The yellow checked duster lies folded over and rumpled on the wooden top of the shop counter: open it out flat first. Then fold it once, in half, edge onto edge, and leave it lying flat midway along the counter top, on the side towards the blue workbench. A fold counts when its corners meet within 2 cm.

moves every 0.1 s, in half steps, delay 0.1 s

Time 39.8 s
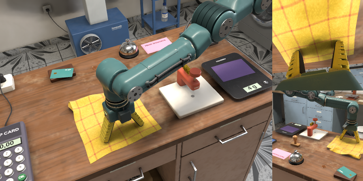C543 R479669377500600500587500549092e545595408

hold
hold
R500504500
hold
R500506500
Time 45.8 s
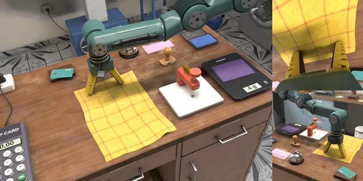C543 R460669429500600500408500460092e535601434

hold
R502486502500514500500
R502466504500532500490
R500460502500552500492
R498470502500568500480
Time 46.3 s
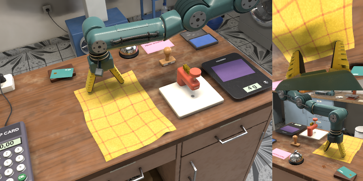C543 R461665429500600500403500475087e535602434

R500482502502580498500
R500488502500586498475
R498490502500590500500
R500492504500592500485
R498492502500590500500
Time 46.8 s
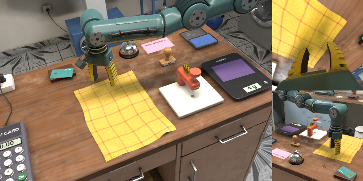C543 R461661430500600500413500550056e535601434

R498494502500586500488
R500496502500568500500
R500496502500548500500
R500498500500526500500
hold
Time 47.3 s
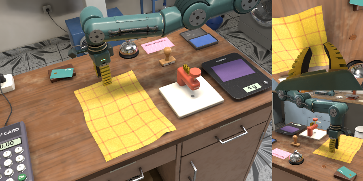C543 R460659430500600500457500590041e535600435

hold
R502520498500496500500
R504540498500494500500
R508548496
R504538496500496500500
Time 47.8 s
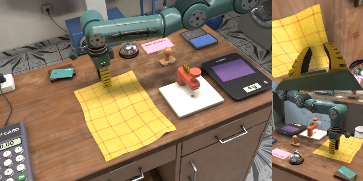C543 R461663430500600500459500591041e535601434

R502524498
hold
hold
hold
R504506500
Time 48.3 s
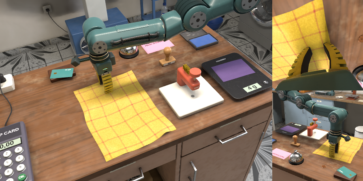C543 R461668429500600500457500590041e535602434

R504506500500500500490
R504506498500500500490
R506506494500500498490
R508506492500500498490
R508506492500500500490
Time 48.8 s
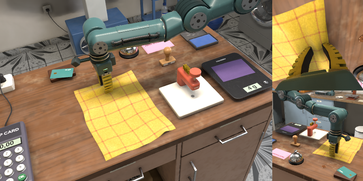C543 R461668428500600500457500590026e536603434

R508504492500500500492
R506506494500500498490
R506506492
R506506494500500500496
R506506496
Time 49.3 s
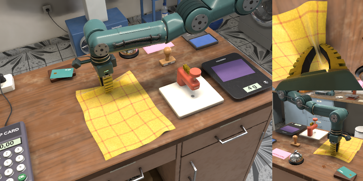C543 R462668427500600501457499590013e537604433

R504506498
hold
hold
R504500498500500498503
R504496500
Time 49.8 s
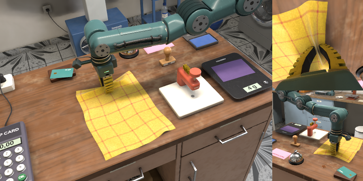C543 R463668426500600501457499590017e537604433

R502496500
R500496502498500500491
R500496498498500500481
R502498498500500500500
R502500496
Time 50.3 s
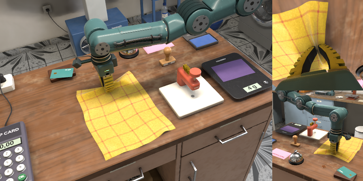C543 R463667426500600500457500590001e537605433

hold
R500500498
R502498498
R502496496
R502494496502500502500
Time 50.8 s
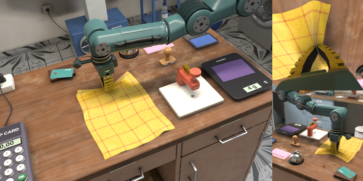C543 R463667425500600500457500590001e538605432

R502486494514500505500
R506480492527500511500
R509476481535500516500
R515478475539500518500
R520480465541500518500
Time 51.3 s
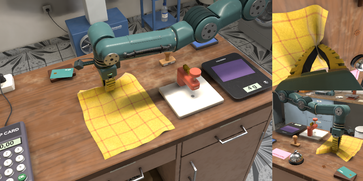C543 R465662422490597524459474587001e543609425

R524482459541500518500
R527488450535500514500
R531492444525500511500
R533494438
R535498438502500500500
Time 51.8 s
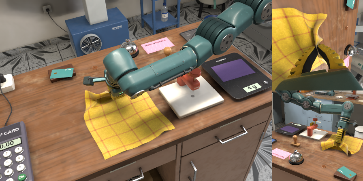C543 R472659409479586547463448577001e550611415

R529500446496500498500
R522500457496500496500
R513502477
R504500492498500500500
R502502502498500500500
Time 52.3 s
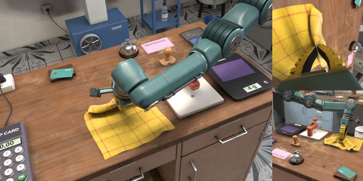C543 R478659398480587546463450578001e553609409

hold
hold
hold
hold
R509500478490494495500
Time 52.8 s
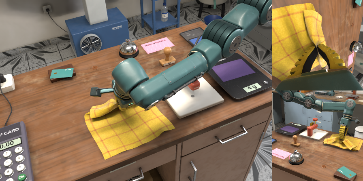C543 R478659399480587545462451578001e553610409

R522502455477486489500
R527506442471482487500
R527510442469482486500
R523512447473488487500
R520516455478496491500
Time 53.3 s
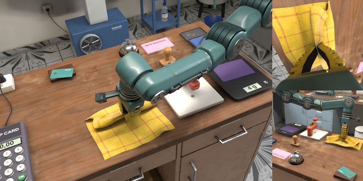C543 R483660386485596523448472581001e556612410

R518522463481500491500
R513520471484500493520
R507512484490500497500
R502504496496500498500
hold
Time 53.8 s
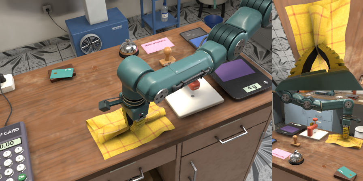C543 R487664379490599510447486583001e557613410

hold
hold
R500500500500500500519
R500498500
hold
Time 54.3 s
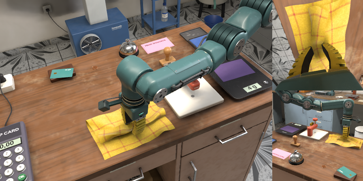C543 R487664379491599510447486583037e557613410

R500498500
hold
hold
R500474506491484490505
R497452512485466483509
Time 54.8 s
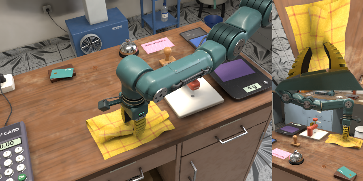C543 R487662379493599507443490581041e556613411

R491454524487442485500
R492474534493420488500
R490494547498406494500
R485502551500402498504
R487506553500400500500
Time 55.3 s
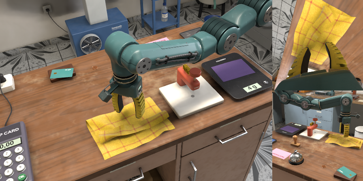C543 R484656389500600500402500522056e552612417

R487506551500402500500
R490506543502420500500
R493504528502444500500
R497502514500470500500
hold
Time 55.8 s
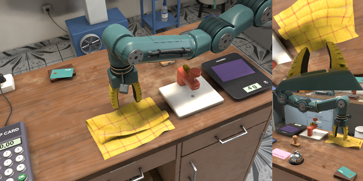C543 R482657399500600500408500460056e551614422

hold
hold
hold
R492516498500496500510
R484532495502492500514
R484540497502494500500
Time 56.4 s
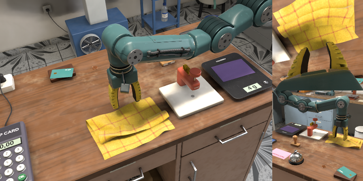C543 R481658398500600500409500459056e551614422

R488538497500496502500
R496536500
R498530500
R500518500
hold
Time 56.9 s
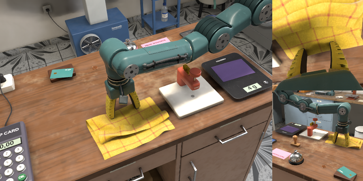C543 R479668398500600501410500456071e549614421

hold
R502508500
hold
R502510500
hold
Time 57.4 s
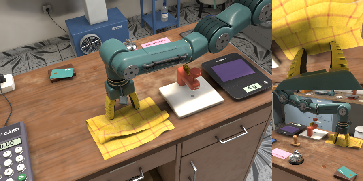C543 R478668398500600500410500456071e549614421

hold
hold
R507510490
R514510469
R525510447500502500500
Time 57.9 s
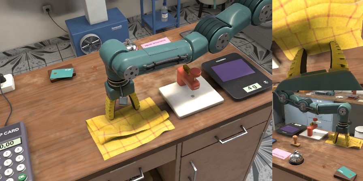C543 R479668397500600500410500456071e550614421

R532510428
R536510420500504500500
R538510418
R538510420498504498500
R538510420
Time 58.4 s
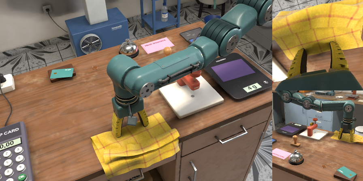C543 R487668375500600500409500458071e553609410

R534510428500502500500
R527510444500502500500
R518510467
hold
hold
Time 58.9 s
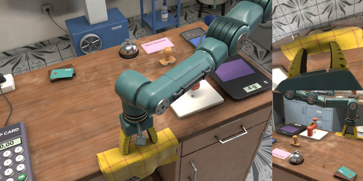C543 R491668363500600500409500459071e554604404

hold
hold
hold
R504510502
R493512518
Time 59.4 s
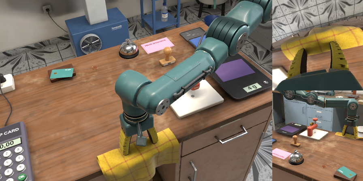C543 R491668363500600500409500459071e554604404

R480512541500502500500
R465512564
R460512576
R458512580
R458512580502502500500
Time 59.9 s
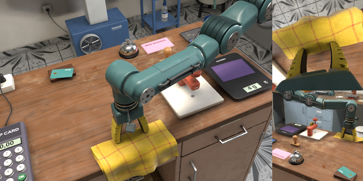C543 R484668375500600499408500460071e551606409

R456512580
R456512580
R458512580500502500500
R458512578
R466512568
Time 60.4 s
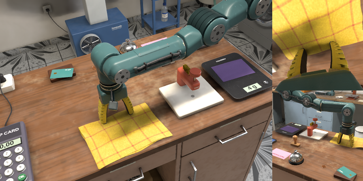C543 R471668397500600499408500462071e542603419

R475512553
R488512533
hold
hold
hold
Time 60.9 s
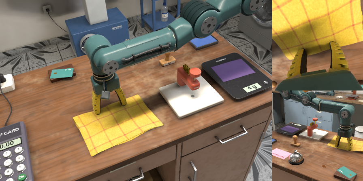C543 R467668403500600499408500462071e539600422

R502486506
R502460508
R499434514
R497424524500500500506
R501430550
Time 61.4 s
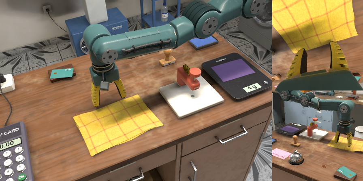C543 R467658406500600499408500462071e540602423

R502438572502500498509
R505448588
R501450590500500500506
R503454592
R503456586
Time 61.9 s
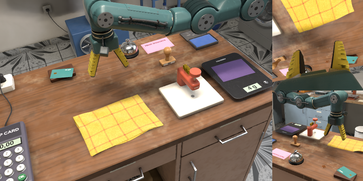C543 R468643426499600499408499462089e540603432

R502464568
R501474548
R501486524
R500494508
hold
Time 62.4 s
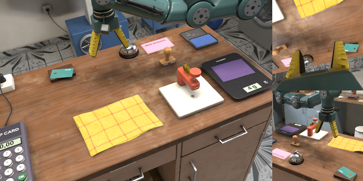C543 R468636439500600499408500462090e539602439

hold
R500502500
hold
hold
hold
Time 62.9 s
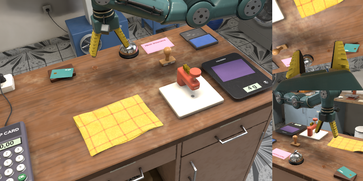C543 R468636440500600500408500462090e539602439

hold
hold
hold
hold
hold
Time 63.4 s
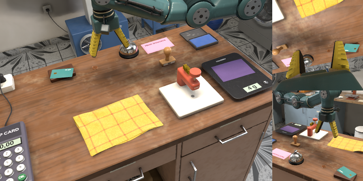C543 R468636440500600500408500462090e539602439

done
